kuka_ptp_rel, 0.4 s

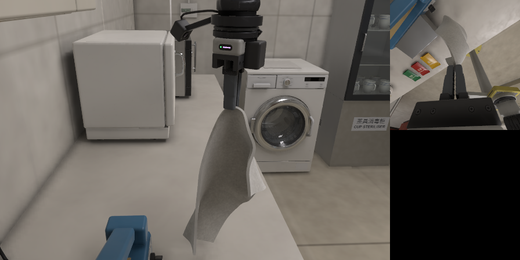R joints -46 21 88 0 71 32, 440 343 323, 0 0 -100, 24 -97 0, 3. Camera 190 705 461, 61 -68 -40, -74 -67 1

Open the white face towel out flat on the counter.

PTP_REL {A1 0.42, A2 0.20, A3 0.11, A4 -0.01, A5 -0.19, A6 11.28}
GRIP(4.7)
